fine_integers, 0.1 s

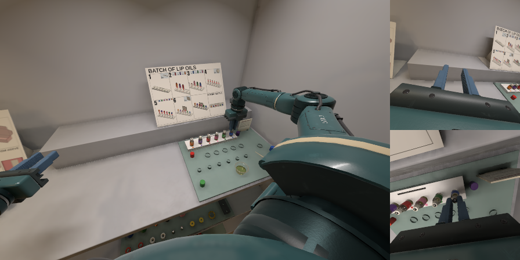R 444 -592 85, 1 0 -100, -31 -95 0, 12. L 561 142 245, 86 -50 -14, -50 -86 0, 32. Base. Head -37 38. Camera 96 -50 537, 63 -48 -61, -61 -79 0
44412,-59182,8520,-31027,4892,-193,1234,56056,14223,24451,20662,-5527,17990,3176,0,0,0,-6536,6594

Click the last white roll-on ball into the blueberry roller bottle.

44260,-59236,7820,-31041,4866,-9,723,56177,14068,24442,20685,-5545,17975,3176,-6,4,0,-6516,6587
